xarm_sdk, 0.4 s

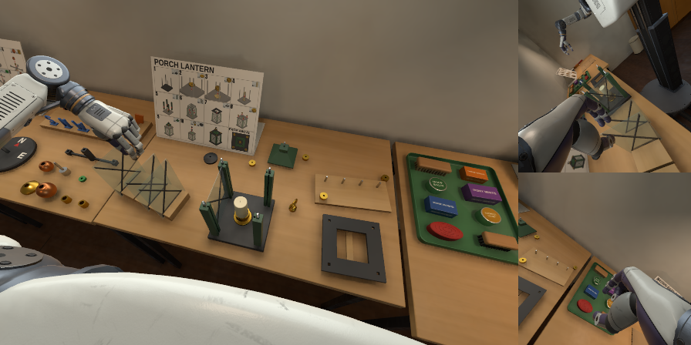R 416 -407 1107, 0 0 -100, 100 -2 0, 22, tips 15 21 124, 15 73 125, 6 43 74, -10 40 66, -21 40 59. L 418 447 987, -2 -16 -99, 15 98 -16, 22, tips 15 -28 125, 23 -65 126, 6 -66 126, -10 -40 66, -21 -39 60. Base. Head 14 55. Camera 120 18 1454, 56 14 -82, 24 -97 0
right.set_servo_cartesian([415.9, -406.6, 1107.0, 179.8, 0.0, 88.8])
right.set_gripper_position(197)
right.move_thumb(15.0, 21.1, 124.3)
right.move_index(15.0, 73.3, 124.9)
right.move_middle(6.0, 43.4, 74.0)
right.move_ring(-10.2, 40.5, 66.0)
right.move_little(-21.2, 39.5, 59.4)
left.set_servo_cartesian([418.4, 446.6, 987.4, -170.8, 0.4, 171.4])
left.set_gripper_position(195)
left.move_thumb(15.1, -28.3, 124.6)
left.move_index(23.4, -65.1, 125.9)
left.move_middle(6.3, -65.6, 125.6)
left.move_ring(-9.7, -40.3, 65.6)
left.move_little(-21.3, -39.3, 59.7)
base.move(0.0, 0.0, 0.0)
head.move(13.7, 55.1)

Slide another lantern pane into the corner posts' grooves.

right.set_servo_cartesian([415.9, -406.9, 1106.8, 179.8, 0.0, 88.8])
right.set_gripper_position(195)
right.move_thumb(14.9, 20.6, 124.2)
right.move_index(14.9, 72.8, 124.8)
right.move_middle(5.8, 44.0, 74.0)
right.move_ring(-10.2, 40.1, 65.5)
right.move_little(-20.9, 39.6, 59.5)
left.set_servo_cartesian([428.5, 534.2, 980.4, -171.0, 0.0, 167.7])
left.set_gripper_position(196)
left.move_thumb(15.2, -28.0, 124.7)
left.move_middle(6.3, -65.3, 125.8)
left.move_ring(-9.7, -40.4, 65.7)
left.move_little(-20.7, -39.5, 59.3)
base.move(0.0, 0.1, 0.0)
